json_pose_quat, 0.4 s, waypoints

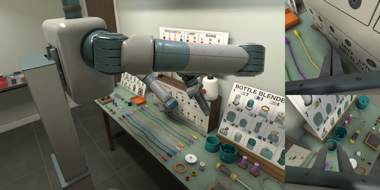R 557 -257 1057, 23 -44 -86, -88 -47 0, 28. L 630 148 838, 39 63 -67, 85 -53 0, 2. Camera -159 -741 1592, 49 74 -45, 81 -58 -7
{"right": {"position": [0.557, -0.257, 1.057], "rotation": [0.134, 0.827, -0.499, 0.223], "gripper": 0.028}, "left": {"position": [0.630, 0.148, 0.838], "rotation": [0.199, -0.799, -0.442, -0.356], "gripper": 0.002}}

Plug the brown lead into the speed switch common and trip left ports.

{"right": {"position": [0.565, -0.245, 1.038], "rotation": [0.136, 0.822, -0.507, 0.221]}, "left": {"position": [0.585, 0.153, 0.862], "rotation": [0.199, -0.791, -0.470, -0.338], "gripper": 0.000}}
